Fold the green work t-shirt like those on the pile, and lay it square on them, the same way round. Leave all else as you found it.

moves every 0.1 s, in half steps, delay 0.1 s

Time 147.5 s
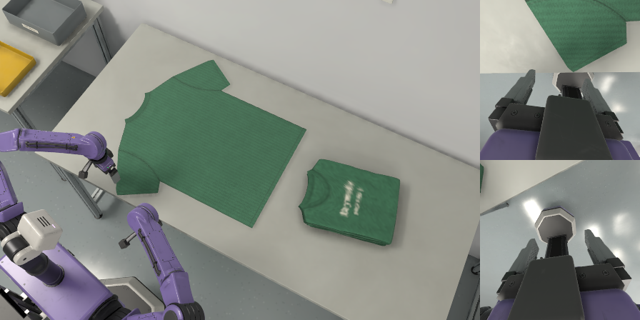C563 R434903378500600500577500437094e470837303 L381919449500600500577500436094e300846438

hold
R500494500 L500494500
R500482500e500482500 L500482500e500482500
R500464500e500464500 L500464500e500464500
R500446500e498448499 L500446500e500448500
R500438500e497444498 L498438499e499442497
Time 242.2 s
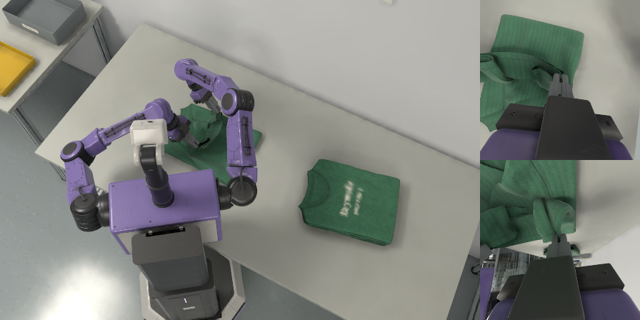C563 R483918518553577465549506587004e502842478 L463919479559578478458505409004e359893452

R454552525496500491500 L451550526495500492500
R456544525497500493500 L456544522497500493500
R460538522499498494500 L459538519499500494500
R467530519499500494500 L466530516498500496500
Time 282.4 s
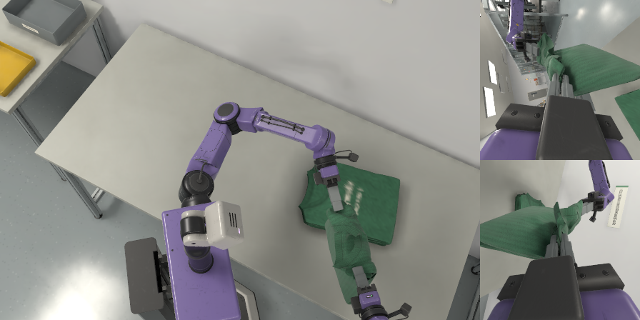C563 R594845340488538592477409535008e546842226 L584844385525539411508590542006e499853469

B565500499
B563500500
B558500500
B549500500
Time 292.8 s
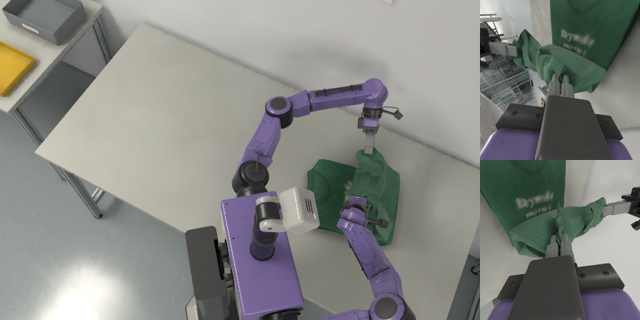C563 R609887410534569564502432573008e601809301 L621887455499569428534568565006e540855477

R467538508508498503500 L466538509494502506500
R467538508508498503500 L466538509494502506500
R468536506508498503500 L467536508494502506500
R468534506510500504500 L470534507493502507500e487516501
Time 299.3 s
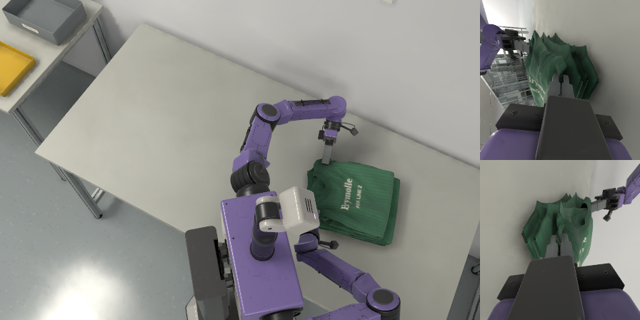C563 R577926414526551582505415552008e608853314 L590926464483551416520586548006e529867478

hold
R499500497499500502511 L501500503501500498512
hold
R499498497
hold
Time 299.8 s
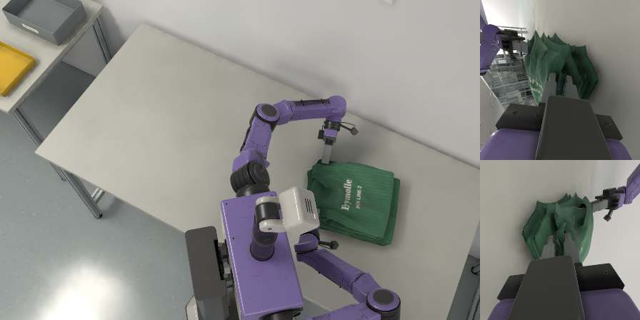C563 R577926414525551582506415552019e608853314 L590926465483551416520585548018e528867478

L500498500
hold
hold
hold
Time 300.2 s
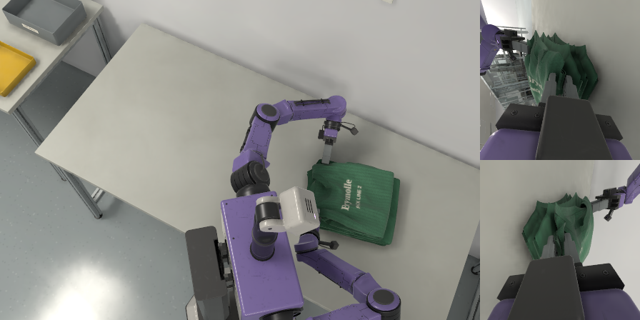C563 R577926414525552582506415552019e608853314 L590926465483551416520585548018e528867478

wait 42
R500500500500500500511 L501500498500500500512
hold
L500502500
R500502500
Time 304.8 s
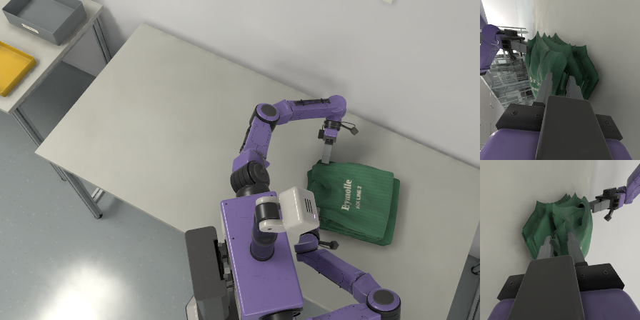C563 R577926413525552582506415552030e608852313 L590926465483551416520585548030e528867478

R500500500
L502498501
R501498498
R499498497 L501498503
R499498494 L502498504
R498498492 L502498508
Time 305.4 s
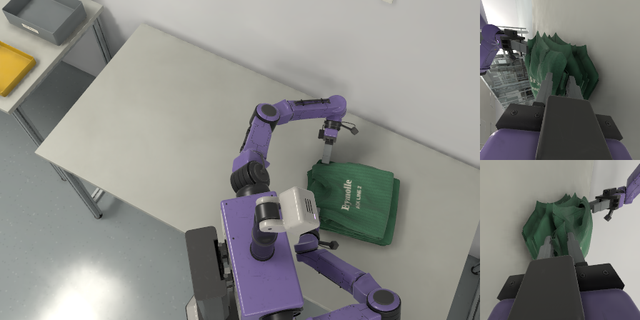C563 R577926413525552582506415552030e608852313 L590926465483551416520585548030e528867478

R497496489 L504496509
R496496483498500499500 L503496514503500499500
R495496478 L504496517
R493498474496502500500 L506498520504500498500
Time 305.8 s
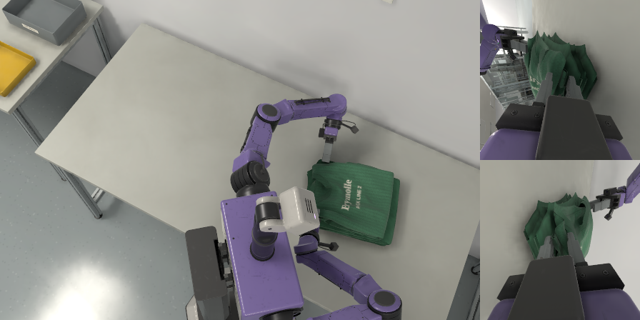C563 R577925412525552582506415552030e609852312 L591925466483551416520585548030e529867478

R490498470 L505498522504500498500
R491498466494500501500 L507498526507500497500
R490496463493500500500 L506496528507500497500
R490496463491500499500 L508494529507500497500
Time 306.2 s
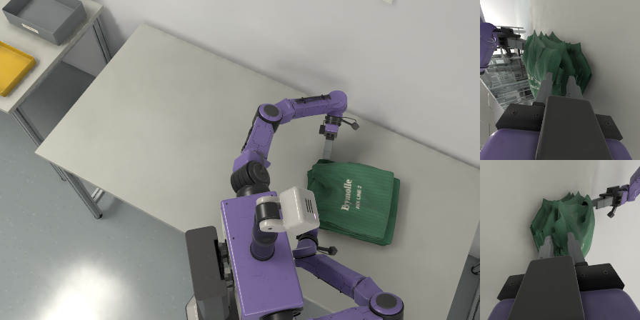C563 R575925407526554580506416554030e609851310 L591925470484554417521584550030e531867478

R492494467490502501500 L507494526508498495500
R495492471488502500500 L508490524510498495500
R497486475485502502503 L511486521513498494503e491494504
R502474475480502502500 L514474518520498491500e480488509
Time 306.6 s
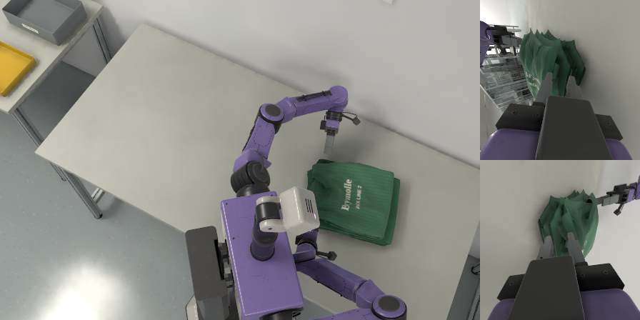C563 R574924401526558577507419559030e610848308 L593924475486558420523581554030e532866478

R509462475475502503505 L518464516525498490507e472482511
R514452474470504503500 L523452512529496488500e465472514
R518448476467504503506 L525446506529496488505
R519446481471504505500 L526444500528496489500
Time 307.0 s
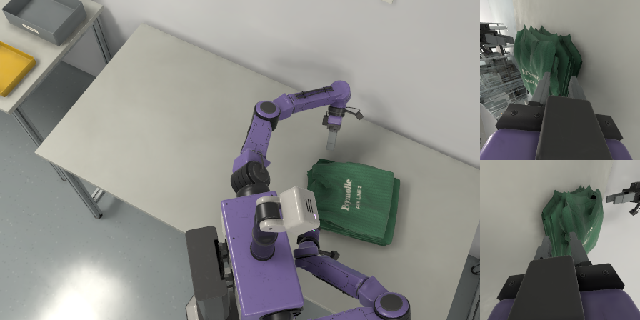C563 R575919397526568568508428569038e609836308 L596919478490568428526572564039e528864479

R523446486475504506505 L527446495524496492506
R527448491478504505500 L529448492520496494500
R530448493480502506506 L530448490518498495505
R531448491481502504500 L532448490517498496500
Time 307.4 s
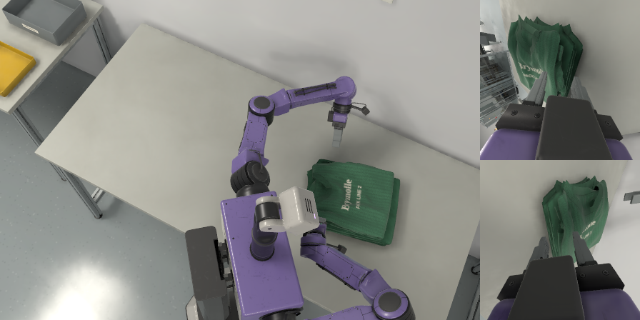C563 R579910394526578556512440579049e605820306 L600910477496579439528560575050e525859481

R533446492482502505505 L534448488517498496506
R533448492483502504500 L535448486517498496500
R536448495485502505506 L535448486515498495505
R538450493488502504500e490478470 L536450487514498497500
